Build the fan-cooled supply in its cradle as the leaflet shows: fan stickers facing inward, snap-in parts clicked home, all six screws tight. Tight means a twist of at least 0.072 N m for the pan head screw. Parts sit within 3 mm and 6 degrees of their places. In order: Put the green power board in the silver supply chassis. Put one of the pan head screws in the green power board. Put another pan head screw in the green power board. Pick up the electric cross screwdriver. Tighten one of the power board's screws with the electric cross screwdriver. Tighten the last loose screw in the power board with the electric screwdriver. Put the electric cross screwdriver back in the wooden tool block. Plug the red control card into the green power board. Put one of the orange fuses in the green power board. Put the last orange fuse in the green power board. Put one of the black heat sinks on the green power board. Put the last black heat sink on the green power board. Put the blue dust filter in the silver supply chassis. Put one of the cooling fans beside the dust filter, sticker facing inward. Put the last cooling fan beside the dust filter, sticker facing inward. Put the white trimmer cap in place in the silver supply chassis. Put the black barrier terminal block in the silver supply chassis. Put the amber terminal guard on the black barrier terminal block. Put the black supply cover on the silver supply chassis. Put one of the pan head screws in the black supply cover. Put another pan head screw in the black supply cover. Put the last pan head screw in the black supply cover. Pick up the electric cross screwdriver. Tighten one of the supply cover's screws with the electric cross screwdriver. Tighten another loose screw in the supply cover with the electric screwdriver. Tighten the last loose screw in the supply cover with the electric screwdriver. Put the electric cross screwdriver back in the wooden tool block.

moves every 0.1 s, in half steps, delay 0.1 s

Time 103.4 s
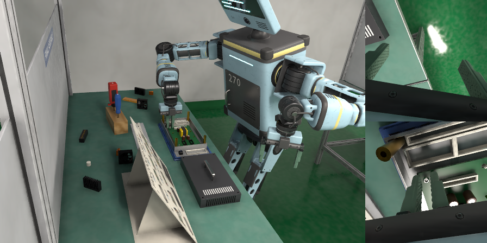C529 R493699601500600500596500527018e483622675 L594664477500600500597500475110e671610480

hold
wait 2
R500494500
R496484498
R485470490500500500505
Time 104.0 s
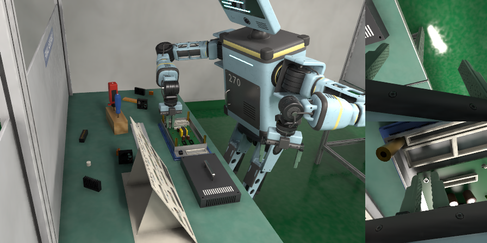C529 R493698601500600500596500527016e483621675 L594664477500600500597500475110e671610480

R469464481
R446472469500500500497
R427488459
R416502453500498500500
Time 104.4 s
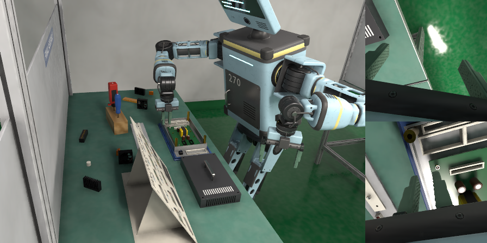C529 R485692596500600500596500527018e482619670 L594664477500600500597500475110e671610480

R416510453e496502448
R418514454e499504443
R422514456e500508441
R437514462
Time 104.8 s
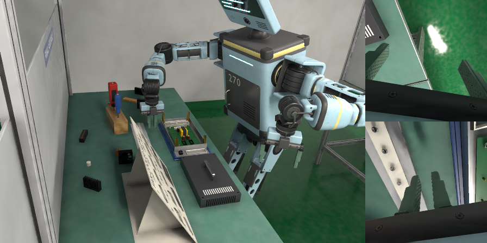C529 R469694587500600500596499528018e481619661 L593664477500600500597500475110e671610480

R452512472
R472504485499498502500
hold
hold
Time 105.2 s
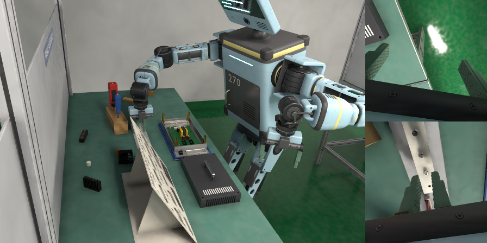C529 R458696581501600500596499529018e482621652 L593664477500600500597500475110e671610480

hold
R500514500
R499526502500502500500
R501532503
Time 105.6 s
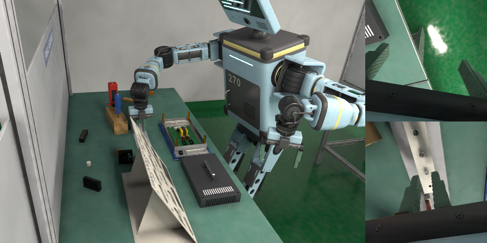C529 R458698581500600500596500529018e482623652 L594664477500600500597500475110e671610480

R500526500
R501516498
hold
hold
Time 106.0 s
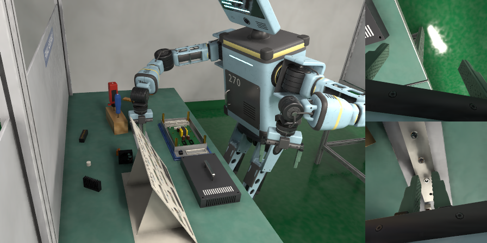C529 R458702581500600500596500528018e482625651 L594664477500600500597500475110e671610480

hold
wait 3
R500500500500500500482
hold
hold
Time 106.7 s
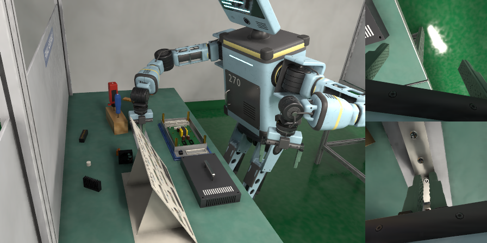C529 R458702581500600500596500528008e482625651 L594664477500600500597500475110e671610480

hold
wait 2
R500488500
R504476500
R522468496
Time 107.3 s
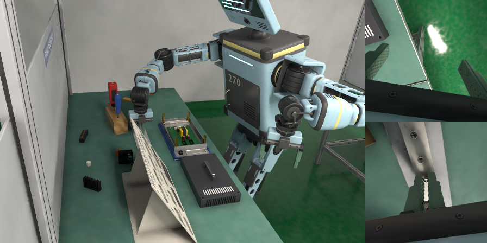C529 R459700581500600500596500528008e482624652 L593664477500600500597500475110e671610480

R546466490
R569468485e497478505
R587474481e498480499
R595478478
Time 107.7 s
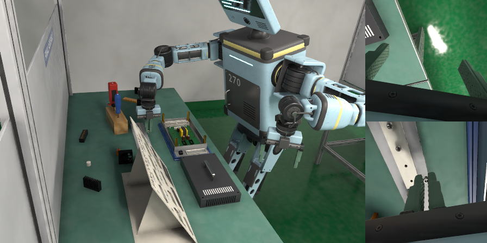C529 R472693578499600500596501528008e481619653 L594663477500600500597500475110e671610480

R597484479
R597482479
R597482479
R595484478
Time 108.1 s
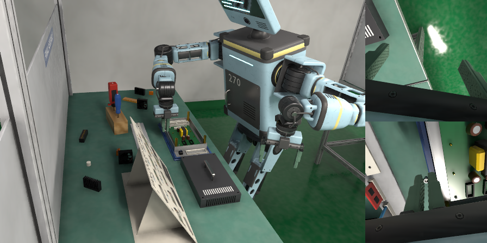C529 R494689574499600500596501528008e482619649 L593664477500600500597500475110e671610480

R594484480e506494460
R597486479e507494454
R597492479e512500448
R594504480501498498500
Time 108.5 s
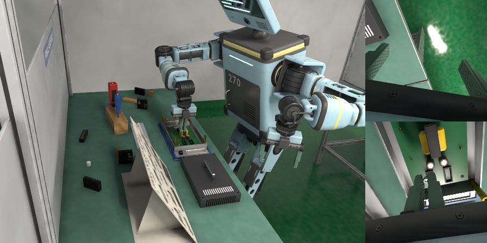C529 R514687569499600500596501528008e483619639 L594664477500600500597500475110e671610480

R587514481
R564530487
R536534492
R515524497
